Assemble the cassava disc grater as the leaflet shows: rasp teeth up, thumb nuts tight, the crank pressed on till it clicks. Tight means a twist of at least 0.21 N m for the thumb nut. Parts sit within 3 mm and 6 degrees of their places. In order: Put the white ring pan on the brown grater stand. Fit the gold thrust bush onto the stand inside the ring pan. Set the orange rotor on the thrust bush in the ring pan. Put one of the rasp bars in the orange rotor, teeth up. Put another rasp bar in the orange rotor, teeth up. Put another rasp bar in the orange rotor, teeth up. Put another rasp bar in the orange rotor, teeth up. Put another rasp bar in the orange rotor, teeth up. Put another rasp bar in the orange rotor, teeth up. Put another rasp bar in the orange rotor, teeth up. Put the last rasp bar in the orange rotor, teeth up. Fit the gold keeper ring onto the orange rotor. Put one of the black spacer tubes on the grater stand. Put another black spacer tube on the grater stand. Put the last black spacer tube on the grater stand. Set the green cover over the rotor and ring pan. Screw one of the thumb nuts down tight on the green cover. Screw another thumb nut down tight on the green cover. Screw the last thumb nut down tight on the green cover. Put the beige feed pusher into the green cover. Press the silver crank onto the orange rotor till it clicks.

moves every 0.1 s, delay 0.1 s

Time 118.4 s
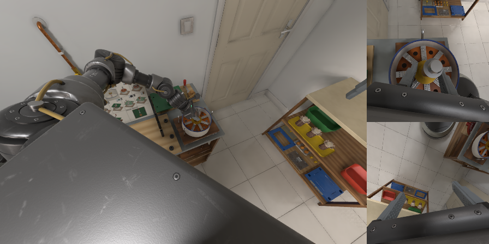C560 R632571300500600500415500553110e625493238 L523663356557582506511500401048e428574354 E532559

L496449499499500501484
L487463496499498504500
L474481491499496509500
L460501486498493513500
L449516483497491516500
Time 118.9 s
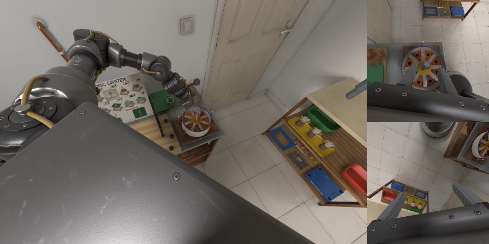C560 R632570300500600500415500553110e625493238 L515644353550586508515501401048e422562355 E532559

L443524481496490518500e493496499
L441526480495489518500e496497499
L441526479494490518500
L442526479494490518500
L447524480494490517500
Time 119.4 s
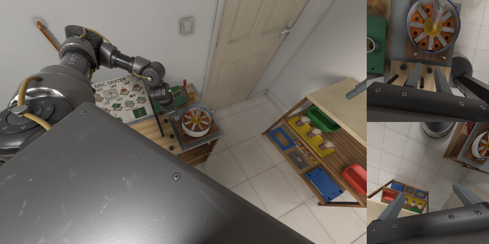C560 R632570300500600500415500553110e625493238 L484656343519598506533500406032e418562354 E532559

L455523483494492514500
L468528487496495510500
L482532493498497505500
L492532497499499502500
L498526499
